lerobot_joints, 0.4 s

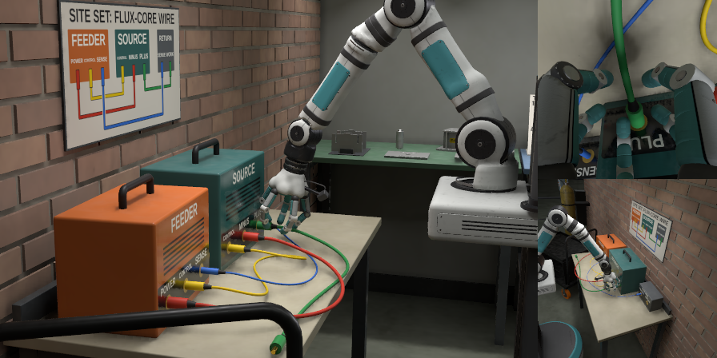R joints 11 26 120 9 19 -42, 571 -87 859, 27 0 -96, 89 39 25, 57, tips 0 -39 146, 37 -11 146, 22 32 146, -22 22 145, -34 -11 146. Torso joints 647. Base. Camera 58 1761 1359, 27 -94 -20, -96 -28 1
{"j1.pos": 11.1, "j2.pos": 26.2, "j3.pos": 119.6, "j4.pos": 8.7, "j5.pos": 18.8, "j6.pos": -42.0, "grip.pos": 36, "thumb_x.pos": 0.0, "thumb_y.pos": -38.7, "thumb_z.pos": 146.3, "index_x.pos": 36.6, "index_y.pos": -11.2, "index_z.pos": 146.1, "middle_x.pos": 22.4, "middle_y.pos": 31.8, "middle_z.pos": 146.3, "ring_x.pos": -22.5, "ring_y.pos": 21.8, "ring_z.pos": 145.1, "little_x.pos": -34.3, "little_y.pos": -11.0, "little_z.pos": 146.2, "t1.pos": 646.6, "forward.pos": 0.0, "left.pos": 0.0, "turn_left.pos": 0.0}

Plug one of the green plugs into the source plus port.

{"j1.pos": 9.0, "j2.pos": 15.7, "j3.pos": 124.7, "j4.pos": 5.4, "j5.pos": 24.8, "j6.pos": -39.9, "grip.pos": 43, "thumb_x.pos": 0.0, "thumb_y.pos": -38.0, "thumb_z.pos": 146.7, "index_x.pos": 36.7, "index_y.pos": -12.5, "index_z.pos": 146.5, "middle_x.pos": 22.3, "middle_y.pos": 31.1, "middle_z.pos": 146.9, "ring_x.pos": -25.6, "ring_y.pos": 42.0, "ring_z.pos": 146.3, "little_x.pos": -35.7, "little_y.pos": -11.3, "little_z.pos": 146.3, "t1.pos": 646.6, "forward.pos": 0.2, "left.pos": 0.0, "turn_left.pos": 0.0}
